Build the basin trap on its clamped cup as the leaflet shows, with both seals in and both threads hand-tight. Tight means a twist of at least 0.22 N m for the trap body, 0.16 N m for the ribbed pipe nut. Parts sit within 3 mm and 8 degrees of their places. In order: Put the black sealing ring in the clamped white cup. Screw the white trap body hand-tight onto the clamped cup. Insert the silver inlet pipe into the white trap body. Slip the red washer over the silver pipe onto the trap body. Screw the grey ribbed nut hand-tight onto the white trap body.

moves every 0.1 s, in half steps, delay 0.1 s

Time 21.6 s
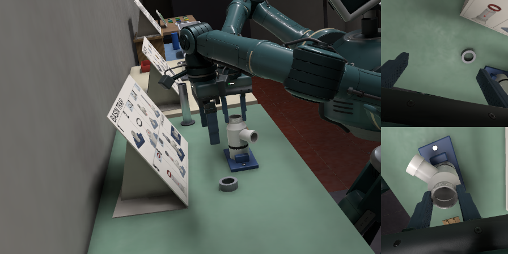C520 R516614556501600500401501513038e539539623 L500594490498600501488499599110e545552432

R499504502500618500500e503498499
R500504500500618500500e498504499
R500504500500620500500e498502499
R500504500500620500500e496504500
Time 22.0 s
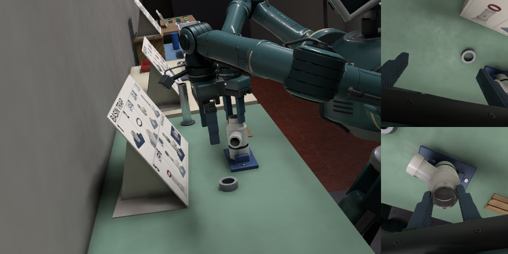C520 R517614555500600499445501583038e540539623 L500594490498600501488499599110e545552432

R500504500500618500500e499498497
R500504500500618500500e498502499
R500504500500618500500e499500497
R500504500500618500500e498502499 L500500500
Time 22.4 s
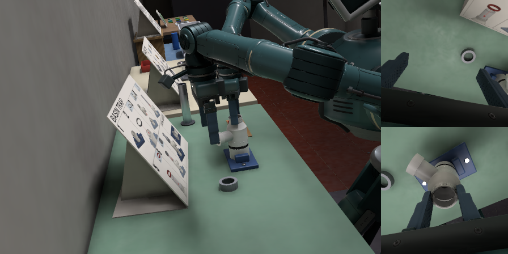C520 R517614554500600499528501596038e539539623 L500594490498600501488499599110e545552432

R500504500500618500500e501498498
R500504500500618500500e499500497
R500504500500614500500
R500504500500596500500e507486490
